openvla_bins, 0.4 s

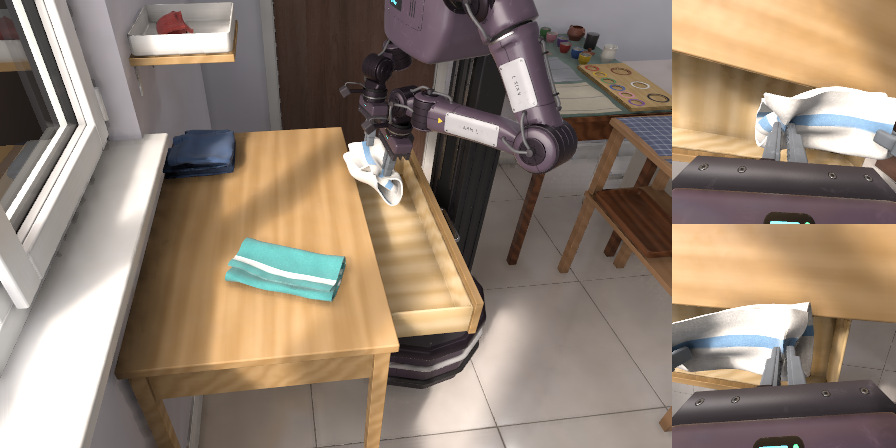R 96 -241 1455, -8 86 51, -28 -51 82, 8. L 135 -144 1335, -15 71 69, -27 -70 66, 7. Base. Camera 1577, 0 -77 -64

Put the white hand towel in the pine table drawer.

155 138 154 129 146 136 17 142 140 151 129 146 137 17 128 128 128
